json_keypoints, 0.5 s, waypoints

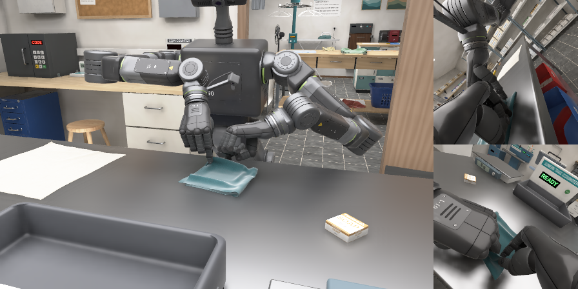R 508 92 31, -1 18 -98, 98 20 2, 0, tips 15 40 125, 16 53 126, 6 45 63, -10 43 56, -22 42 51. L 493 134 12, 33 -35 -87, -18 89 -43, 0, tips 21 -44 80, 18 -46 124, 6 -44 75, -10 -40 66, -23 -39 60. Camera 1257 343 340, -90 -28 -33, -29 96 -1
{"right": {"points": [509.3, 70.3, 148.7, 498.0, 89.6, 30.4, 517.6, 93.7, 30.9], "thumb": [15.0, 39.8, 125.0], "index": [16.3, 52.8, 126.0], "middle": [6.2, 44.8, 62.8], "ring": [-9.6, 42.5, 56.0], "little": [-21.9, 41.6, 50.9]}, "left": {"points": [452.6, 176.4, 116.9, 490.9, 142.8, 7.8, 494.5, 125.1, 16.3], "thumb": [21.0, -43.8, 80.3], "index": [17.6, -46.0, 123.8], "middle": [6.0, -43.9, 74.6], "ring": [-10.2, -39.9, 66.5], "little": [-22.5, -38.7, 59.8]}}

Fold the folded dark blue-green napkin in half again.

{"right": {"points": [500.4, 64.1, 146.2, 492.4, 83.5, 27.7, 512.6, 86.3, 28.5], "thumb": [17.3, 62.8, 115.2], "index": [20.7, 30.8, 116.2], "middle": [6.2, 44.6, 62.6], "ring": [-9.7, 42.7, 56.0], "little": [-21.6, 41.6, 50.9]}, "left": {"points": [452.3, 175.7, 115.3, 490.5, 142.4, 6.1, 494.0, 124.6, 14.6], "thumb": [21.6, -43.6, 79.9], "index": [16.7, -48.6, 124.4], "middle": [6.6, -44.0, 74.6], "ring": [-10.2, -39.8, 66.6], "little": [-22.1, -39.2, 59.8]}}
